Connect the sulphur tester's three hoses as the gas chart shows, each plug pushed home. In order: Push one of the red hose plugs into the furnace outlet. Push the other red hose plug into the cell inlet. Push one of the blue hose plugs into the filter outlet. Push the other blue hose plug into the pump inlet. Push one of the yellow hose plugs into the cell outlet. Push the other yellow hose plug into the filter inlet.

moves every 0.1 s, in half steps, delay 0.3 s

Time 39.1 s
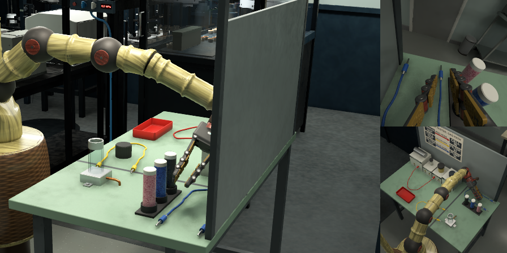C518 R503651623452556432412466533027e438579693

R490510489500500500494
R482526473
R471550455500502500500
R465564443
R463572447501502498500
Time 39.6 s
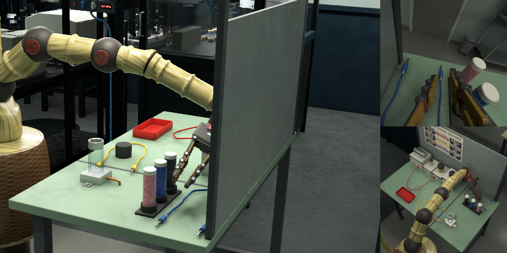C518 R501655620452556432412465534027e438580692

R469564463
R478544481
R485528495
R491512500
R495502502e503528499
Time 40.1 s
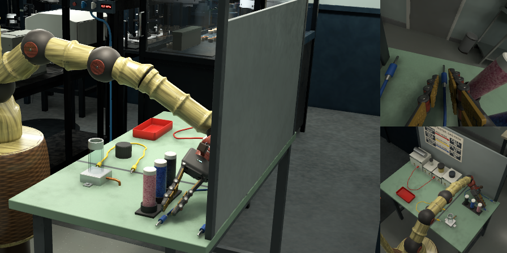C518 R494671609451556433413466535021e437586685

Re504530502
R495502502500500500478
Re503528499
hold
hold
hold
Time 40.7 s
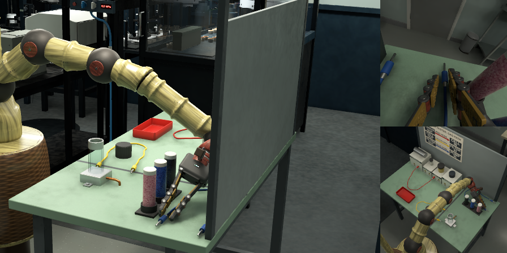C518 R494671609452556432412467535021e437587685

hold
R497502501502500501500
hold
hold
hold
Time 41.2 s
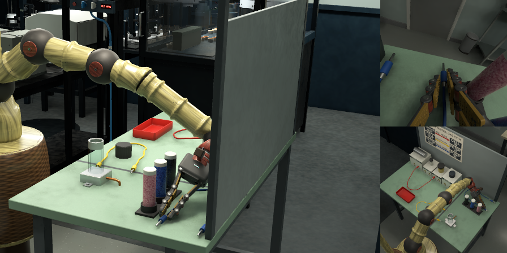C518 R494671610451556433413466535013e437588685

R501482503501496498500
R505458504501492498500
R509420509499488497500e485452517
R511398514498484499500e479444521
R521388526500480500500e480444528
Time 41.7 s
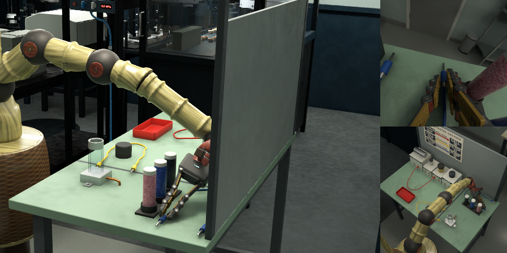C518 R495669610453556432412465532013e436584686

R533396538500480500500e487452532
R547414556500484500500
R556434573499488502500
R557452589499488502500
R551460597500488500500
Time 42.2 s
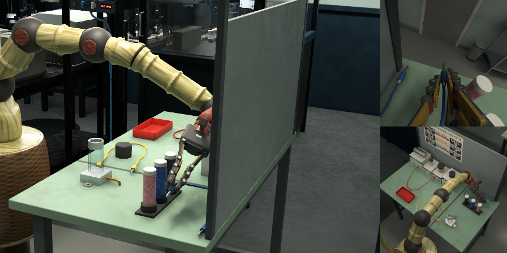C518 R501644617465556425407467518013e430569693

R537464604500488500500
R523468609500486500500
R508476613500484500500
R497482614500484500500
R483486614500484500500
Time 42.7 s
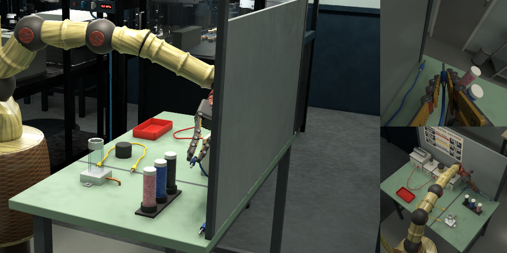C518 R513635639472556422407466509013e432565706

R470492610502484501500e465474554
R453496604502484501500e453468548
R439502595502484501500e444466544
R426504585501484498500
R416512578502484501500
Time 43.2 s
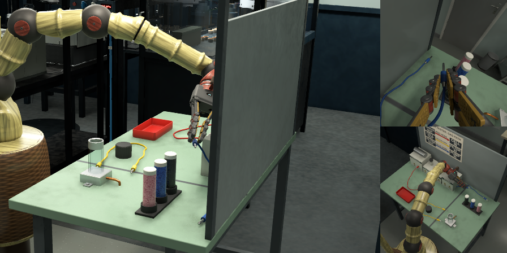C518 R510633667484555418406466495013e421555721

R411514571502484501500
R409514570502486501500
R407514569502486501500
R409514570501486503500
R409514570501486503500
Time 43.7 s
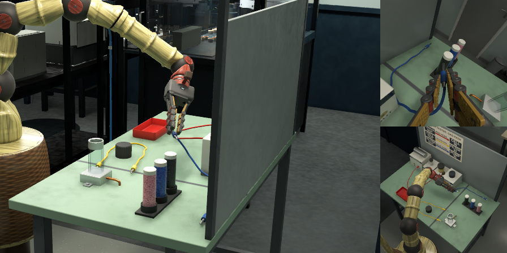C518 R489636691499555416408467479013e402543729

R413514571502486501500
R419512577502486501500
R428510585501486503500
R443508597501486503500
R457508604502484501500
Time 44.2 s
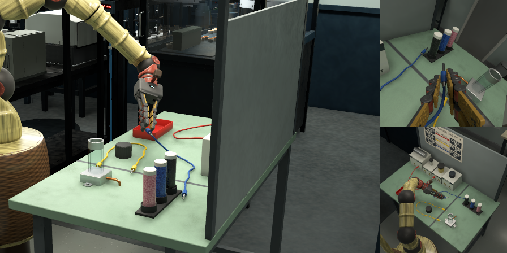C518 R469639707510555417412466467013e384537734

R472506609502484501500
R484502612502484501500
R492500614502484501500
R496500615502484501500
R497500614502484501500
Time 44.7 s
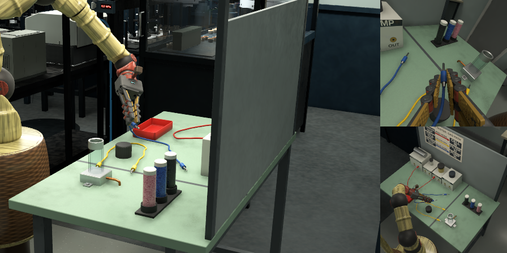C518 R457642736523554419418466454013e378536743

R496500615500484500500
R494500615500484500500
R494500615502484501500
R504500613502484501500
R520500607503482499500
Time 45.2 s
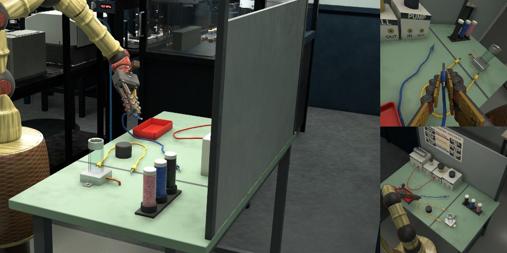C518 R456642763533554423425465444013e378540757

R547500582501478498500
R573498551501478498500
R595498510502478501500
R609496481502480501500
R612496465503482499500
